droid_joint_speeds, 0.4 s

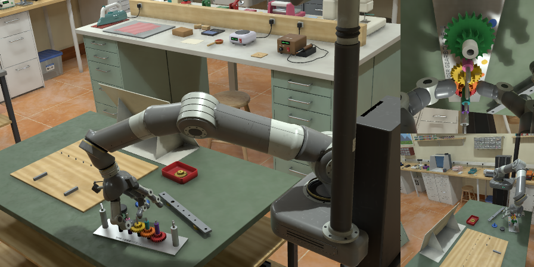R joints -50 60 -38 68 2 100 56, 571 303 67, -33 -13 -94, 25 -97 5, 27, tips 0 -27 158, 30 99 175, 0 23 161, -30 96 176. Torso joints 782. Base. Camera -591 1182 1042, 63 -65 -43, -74 -66 -8

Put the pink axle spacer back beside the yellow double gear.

[0.00, -0.10, -0.01, -0.02, -0.11, 0.13, -0.04, 0.80, 0.000, 0.000, 0.000, 0.000, 0.043, -0.031, 0.000, 0.000, -0.002, 0.000, 0.047, -0.034, 0.000, 0.000, 0.000, 0.000]
